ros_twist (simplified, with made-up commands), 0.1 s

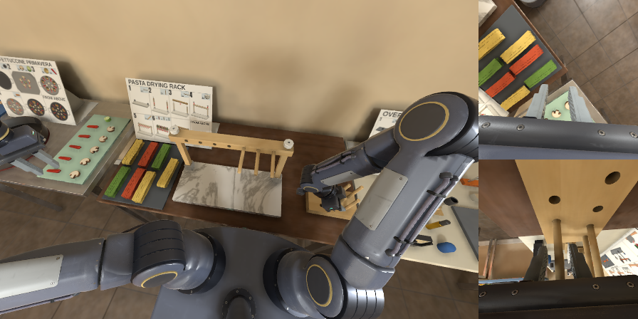R 331 -333 86, 0 -71 -70, 100 0 0, 32. L 212 599 303, 0 0 -100, -72 69 0, 30. Base. Camera 42 13 731, 55 9 -83, 16 -99 0

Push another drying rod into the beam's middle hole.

right_twist: {linear: {x: 0.000, y: 0.000, z: 0.000}, angular: {x: 0.00, y: 0.00, z: 0.00}}
right_gripper: {position: 0.000}
left_twist: {linear: {x: 0.000, y: 0.000, z: 0.000}, angular: {x: 0.00, y: 0.00, z: 0.00}}
left_gripper: {position: 0.030}
cmd_vel: {linear: {x: 0.000, y: 0.000}, angular: {z: 0.00}}
